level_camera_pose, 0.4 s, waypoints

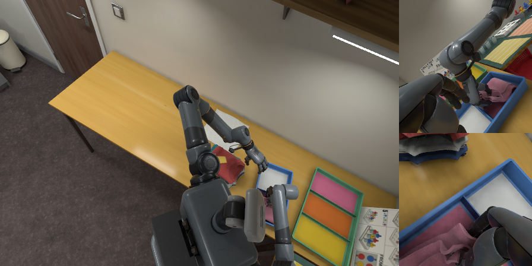R 535 1264 299, -9 87 -49, 6 50 87, 5, tips 16 36 124, 24 57 125, 6 57 126, -13 50 122. L 421 1107 449, 20 96 -17, -74 26 62, 60, tips 17 -9 124, 27 -84 125, 6 -85 125, -16 -85 121. Base. Camera 2115, 10 86 50, 99 -11 0
R634816325491587451506550587005t500500500i500500500m500500500r500500500 L605777362520596483426526562060t500500500i500500500m500500500r500500500 B500500500

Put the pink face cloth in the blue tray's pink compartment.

R632816326491587452507549587000t502520493i499489496m500493497r500500499 Lm500501500r500501500
